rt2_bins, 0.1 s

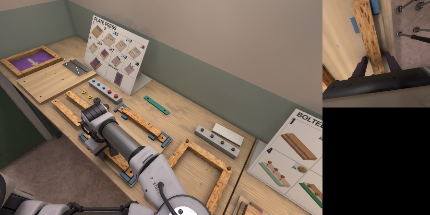R 516 71 31, 0 0 -100, -100 -5 0, 52. Base. Camera 390 -248 644, 55 39 -74, 65 -76 8

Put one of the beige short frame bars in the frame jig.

0 128 128 137 128 128 128 133 128 128 128
